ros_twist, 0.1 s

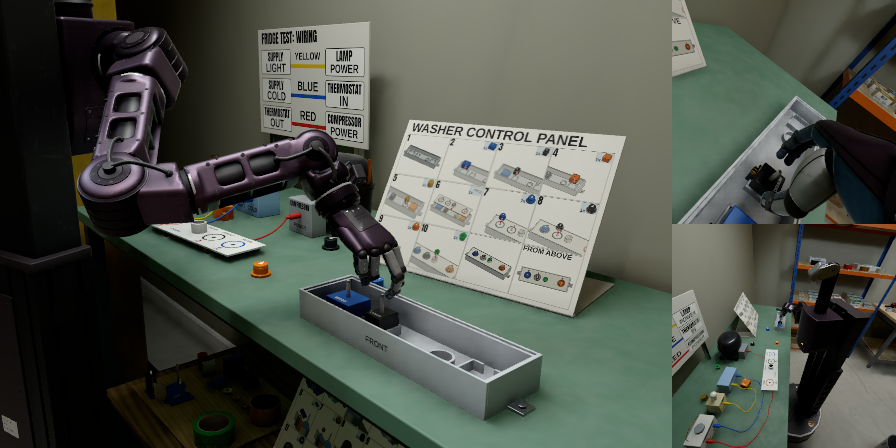R 62 -602 78, 16 -3 -99, -26 -96 -2, 38, tips 12 14 104, 19 65 106, 5 65 105, -8 34 50, -18 33 45. Base. Camera -641 -969 380, 82 51 -26, 53 -85 0

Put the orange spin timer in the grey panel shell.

twist: {linear: {x: 0.070, y: 0.169, z: 0.071}, angular: {x: -0.18, y: -0.05, z: 1.15}}
gripper: {position: 0.037}
thumb: {thumb_x: 0.000, thumb_y: 0.000, thumb_z: 0.000}
index: {index_x: 0.000, index_y: 0.000, index_z: 0.000}
middle: {middle_x: 0.000, middle_y: -0.016, middle_z: 0.000}
ring: {ring_x: 0.004, ring_y: 0.007, ring_z: 0.026}
little: {little_x: 0.000, little_y: 0.000, little_z: 0.000}
cmd_vel: {linear: {x: 0.000, y: 0.000}, angular: {z: 0.00}}
